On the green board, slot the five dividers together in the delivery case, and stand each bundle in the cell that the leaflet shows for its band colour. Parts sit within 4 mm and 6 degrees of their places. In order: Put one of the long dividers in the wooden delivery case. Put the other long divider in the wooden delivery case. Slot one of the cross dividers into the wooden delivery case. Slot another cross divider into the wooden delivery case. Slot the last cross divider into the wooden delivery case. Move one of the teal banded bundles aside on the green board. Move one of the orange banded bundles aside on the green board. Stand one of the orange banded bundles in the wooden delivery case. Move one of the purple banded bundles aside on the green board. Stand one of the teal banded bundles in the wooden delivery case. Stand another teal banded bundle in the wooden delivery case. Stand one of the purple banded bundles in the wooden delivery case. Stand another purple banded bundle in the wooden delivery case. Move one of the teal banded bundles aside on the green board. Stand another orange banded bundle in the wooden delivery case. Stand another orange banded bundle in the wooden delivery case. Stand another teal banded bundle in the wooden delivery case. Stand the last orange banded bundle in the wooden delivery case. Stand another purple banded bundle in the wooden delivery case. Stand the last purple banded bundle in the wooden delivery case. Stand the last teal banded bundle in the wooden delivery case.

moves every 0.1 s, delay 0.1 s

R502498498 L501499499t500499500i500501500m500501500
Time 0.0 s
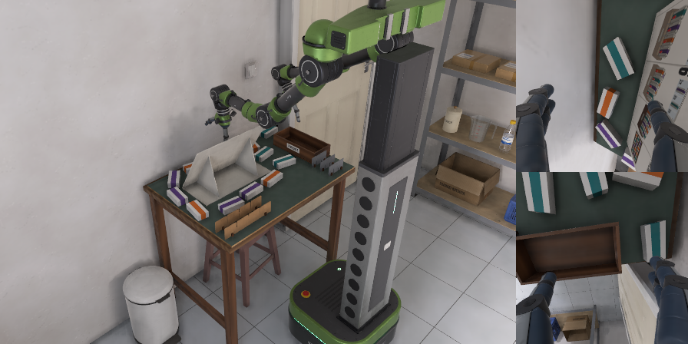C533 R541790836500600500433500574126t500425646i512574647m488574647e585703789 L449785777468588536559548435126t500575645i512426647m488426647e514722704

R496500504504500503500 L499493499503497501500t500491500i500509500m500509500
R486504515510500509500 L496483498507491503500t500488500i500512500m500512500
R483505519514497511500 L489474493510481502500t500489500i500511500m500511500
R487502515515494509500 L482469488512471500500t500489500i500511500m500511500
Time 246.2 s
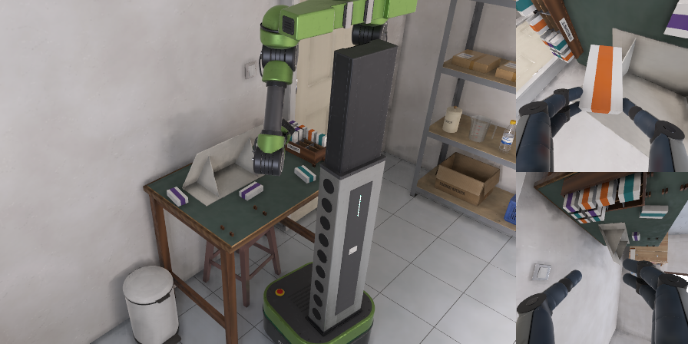C533 R604750826415547474539522411057t500462646i512537647m488537647e621732747 L510774736495555583420547464049t500532645i512466646m488466647e510723614

L550503562501538512500
L550504564502537512500
L549505565502535514500
L549506566503534514500
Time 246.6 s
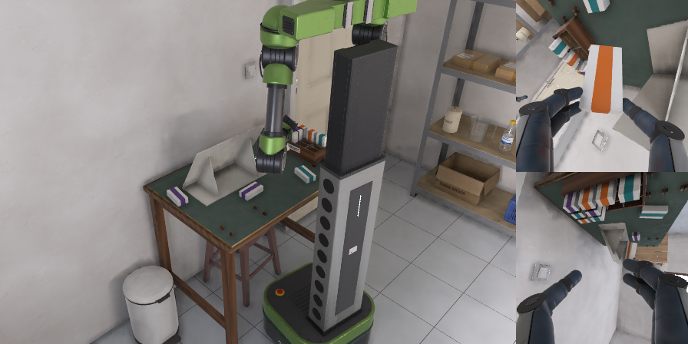C533 R604750826415547474539522411057t500462646i512537647m488537647e621732747 L527775756523556580406535502049t500532645i512466646m488466647e513730629

L549507567503532515500
L548508568503530515500
L547509569503529516500
L547511569502527516500
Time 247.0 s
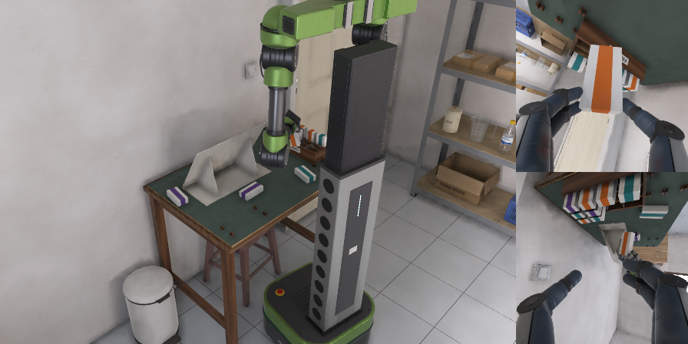C533 R604750827415547474539522411057t500462646i512537647m488537647e621732747 L543778778540559570409518537049t500532645i512466646m488466647e517735652

L545514569501526516500
L542516566499524516500
L534519557498521515500
L526519545497518514500
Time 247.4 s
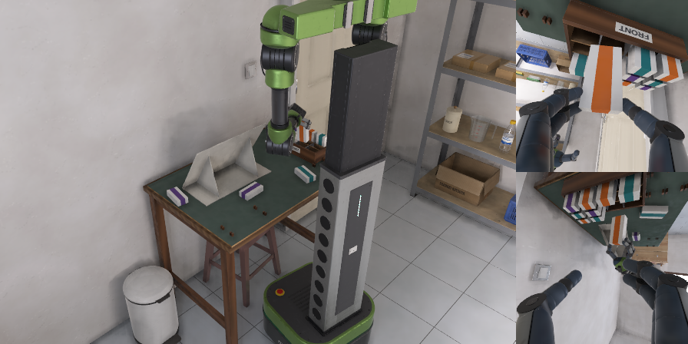C533 R604750827415547474539522411057t500462646i512537647m488537647e621732747 L558783800548567557422502563049t500532645i512466646m488466647e524734677

L515514527498512509500
L507507513499506505500
hold
hold
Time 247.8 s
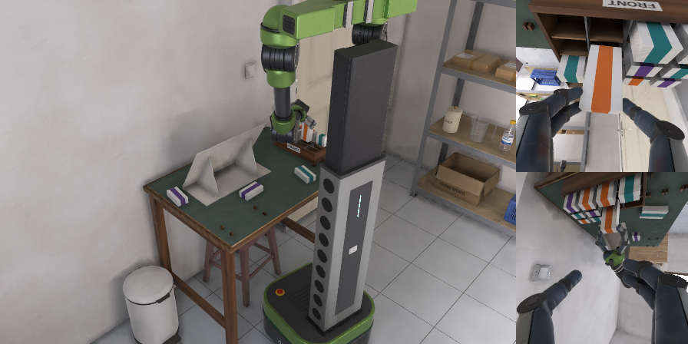C533 R604750827415547474539522411057t500462646i512537647m488537647e621732747 L564788809547573549431496572049t500532645i512466646m488466647e527732687

hold
hold
L502502499503499500500
L504505498506499499500
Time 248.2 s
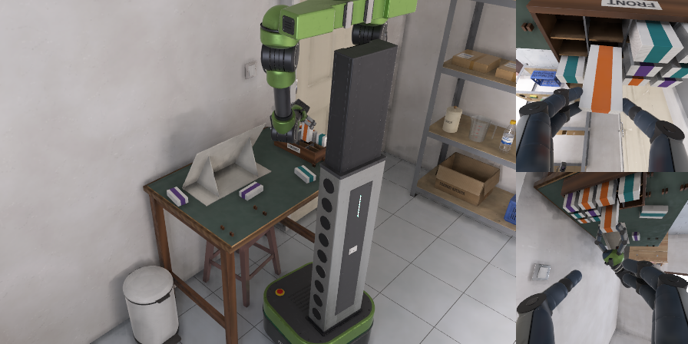C533 R604750826415547474539522411057t500462646i512537647m488537647e621732747 L564788809547573549431496572049t500532645i512466646m488466647e527732687

L504509497
L503513497
L501518498
L500522499
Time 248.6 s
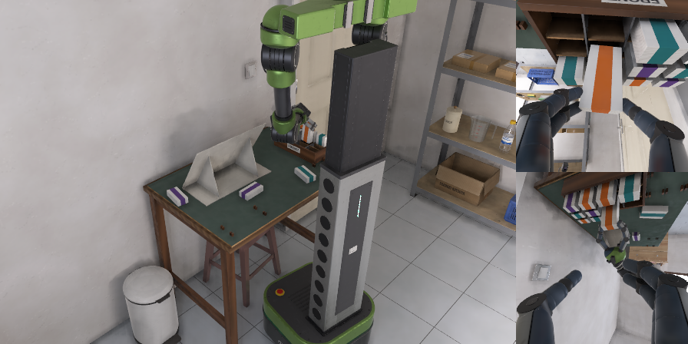C533 R604750826415547474539522411057t500462646i512537647m488537647e621732747 L565792809547570553431493572049t500532645i512466646m488466647e527732687

L499526499
L499527499
L499523499
L499519498
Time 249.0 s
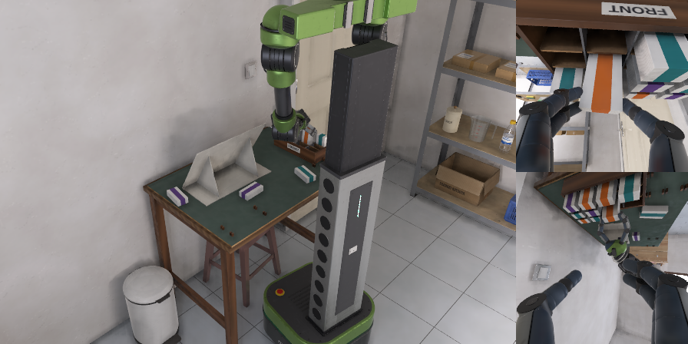C533 R604750827415547474539522411057t500462646i512537647m488537647e621732747 L565800810548570553431493572049t500532645i512466646m488466647e528731690

L499515498
L500512498t500480495i500519495m500519495
L500508498t500493499i500507499m500507499
Lt500501500i500499500m500499500
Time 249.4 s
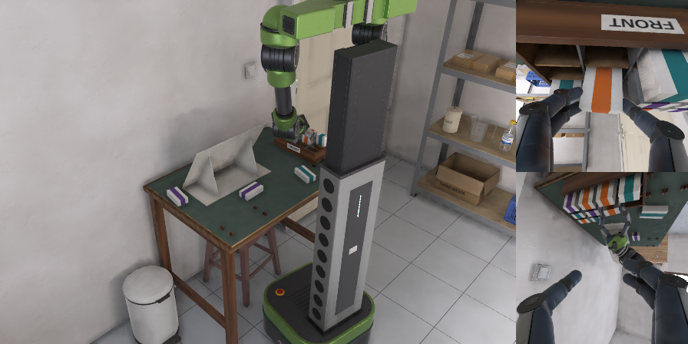C533 R604750826415547474539522411057t500462646i512537647m488537647e621732747 L565806809548570553431493572049t500532645i512466646m488466647e529730692

L501501497t500502500i500498500m500498500
Lt500502500i500497500m500497500
hold
hold
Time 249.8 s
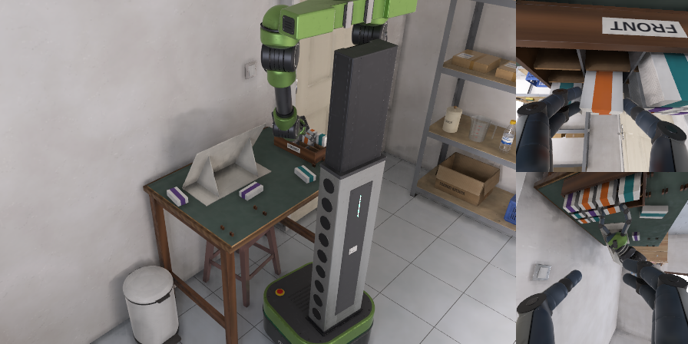C533 R604750826415547474539522411057t500462646i512537647m488537647e621732747 L565806809548570553430493572054t500535645i512464646m488464647e529730692

Li500500501
Li500501500
Li500501500
Lt500500499
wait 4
L499492498t500500501
L498485498501501500500
L497479498
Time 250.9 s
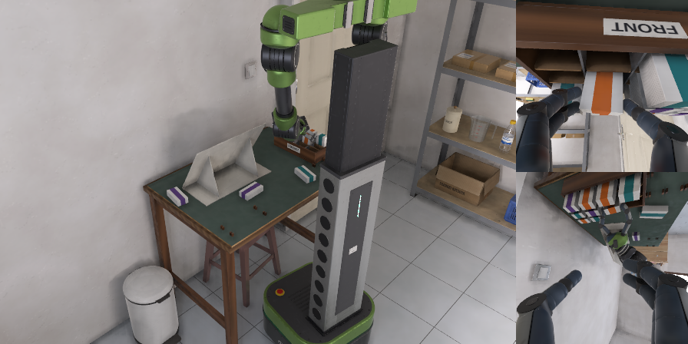C533 R604750827415547474539522411057t500462646i512537647m488537647e621732747 L565806809547570553431493572055t500536645i512464647m488463647e529730691

L496476498t500504500i500496500m500496500
L495473498501499500500t500507500i500494500m500494500
L493469496i500494500
L490463490502495498500
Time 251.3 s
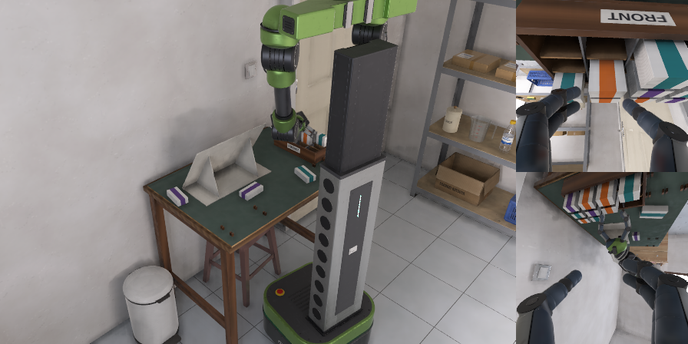C533 R604750826415547474539522411057t500462646i512537647m488537647e621732747 L564798809547570554431492572063t500541645i512460647m488460647e527732687

L486458480503492495500
L480457467501485492500
L473460455498480490500
L467470444493474488500
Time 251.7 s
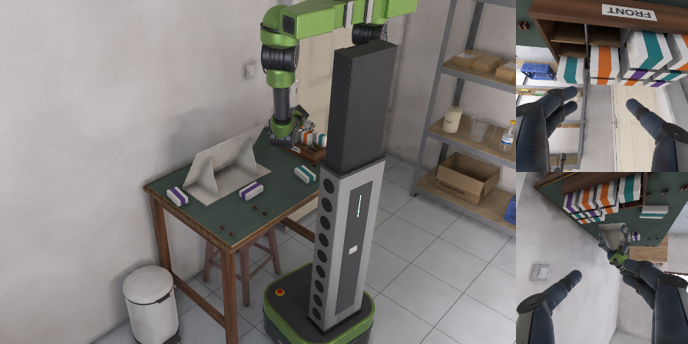C533 R604750827415547474539522411057t500462646i512537647m488537647e621732747 L559785802545567560423495564068t500543645i512458647m488458647e523735673

L463482437488471487500
L461495433484469486500
L460504433482469486500
L460512433480468487500
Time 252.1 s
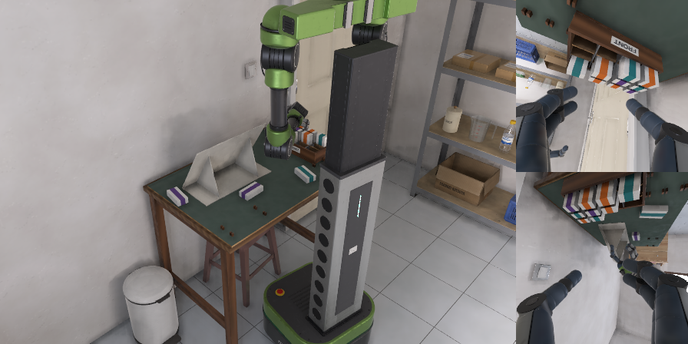C533 R604750826415547474539522411057t500462646i512537647m488537647e621732747 L548779785536568564409511540068t500543645i512458647m488458647e519736660

L459516434479468487500
L459520435479468488500
L458523437479467489500
L458525439480466489500
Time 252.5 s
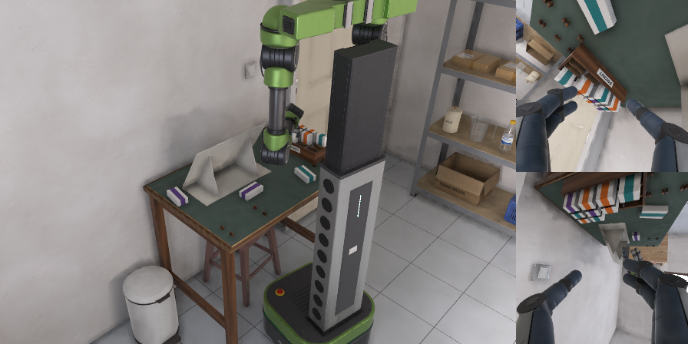C533 R604750827415547474539522411057t500462646i512537647m488537647e621732747 L533784761524578558405532496068t500543645i512458647m488458647e516734645

L458526441480465490500
L458526443481464490500
L459527445481463490500
L459526448482462489500
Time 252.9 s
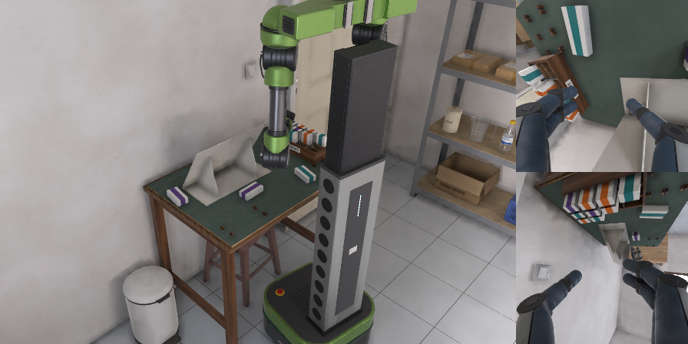C533 R604750827415547474539522411057t500462646i512537647m488537647e621732747 L520793742514587547420538454068t500543645i512458647m488458647e518733638

L460526450483461489500
L461524454485460489500
L462522457487460490500
L463521460489460490500
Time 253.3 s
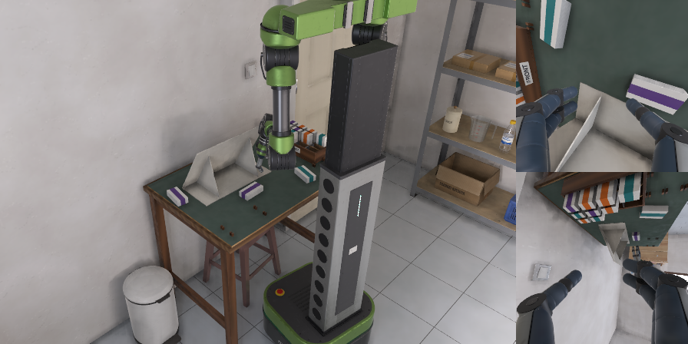C533 R604750826415547474539522411057t500462646i512537647m488537647e621732747 L506801726508593535453534419068t500543645i512458647m488458647e524733637

L464519463490461490500
L465518465492461489500
L466517467494461490500
L467516469495460490500
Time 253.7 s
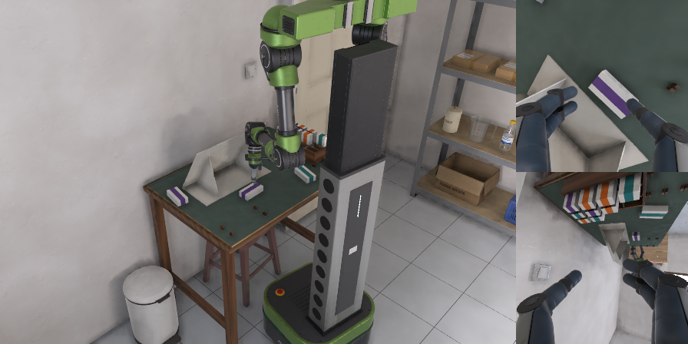C533 R604750826415547474539522411057t500462646i512537647m488537647e621732747 L494808714505596528497528404068t500543645i512458647m488458647e531733641

L467515469496460490500
L466514471498461490500
L465513471499461491500
L465512473500461491500
